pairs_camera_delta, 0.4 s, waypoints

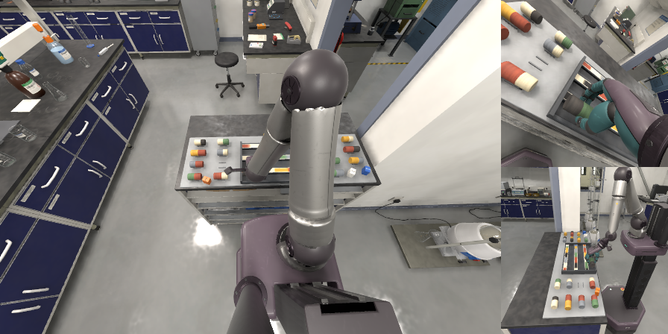R 0 23 813, 0 51 86, -3 -86 51, 29, tips 15 25 124, 23 69 125, 7 70 125, -10 42 56, -22 41 51. Base. Camera 796, 0 -51 -86

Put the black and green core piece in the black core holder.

position x=+2 y=+2 z=+3 rotation rx=-0.1 ry=+0.1 rz=-0.3 grip=-14 thumb thumb_x=+4 thumb_y=+29 thumb_z=-10 index index_x=-2 index_y=-16 index_z=-5 middle middle_x=-1 middle_y=-15 middle_z=-5 ring ring_x=+0 ring_y=-1 ring_z=+1 little little_x=+1 little_y=-1 little_z=+1 | base forward=+0 left=+0 turn_left=+0.0
